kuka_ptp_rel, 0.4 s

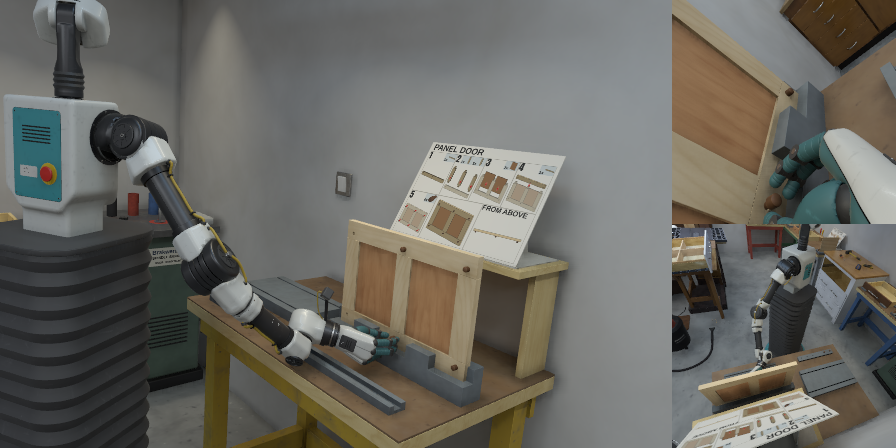R joints -13 41 48 -67 -42 -125, 296 -732 67, 83 -54 -13, -55 -82 -18, 20, tips 15 29 124, 25 65 126, 6 63 125, -10 41 57, -22 41 51. Torso joints 460. Base. Camera -1019 -1048 607, 92 34 -19, 36 -93 8

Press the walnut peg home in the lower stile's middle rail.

PTP_REL {A1 -2.41, A2 0.39, A3 0.87, A4 -0.62, A5 -1.59, A6 0.65}
GRIP(25.7)
SET_thumb({thumb_x 0.0, thumb_y 1.8, thumb_z 0.0})
SET_index({index_x -0.8, index_y -2.9, index_z -0.2})
SET_middle({middle_x 0.2, middle_y -1.8, middle_z 1.0})
SET_ring({ring_x -0.6, ring_y 0.5, ring_z 4.0})
SET_little({little_x 1.0, little_y -1.4, little_z 6.8})
